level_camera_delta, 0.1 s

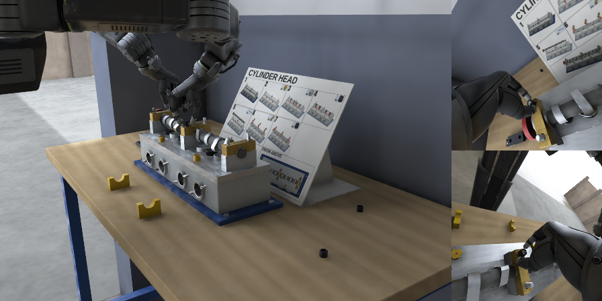R -108 267 1118, -1 100 0, -98 -1 18, 11, tips 12 23 105, 13 56 106, 6 36 62, -8 33 55, -18 33 50. L -167 267 1318, 1 100 0, -75 0 -66, 6, tips 13 -26 105, 13 -51 106, 5 -37 62, -8 -34 55, -18 -33 50. Base. Camera 442, -1 30 95, 100 3 0

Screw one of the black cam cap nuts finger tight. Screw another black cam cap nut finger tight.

R499500501500486499492t500505500i500494500m500500499r500500500l500500499 L499501500500500500495t500499500i501506500m500500500r500500499l500500500 B500500500
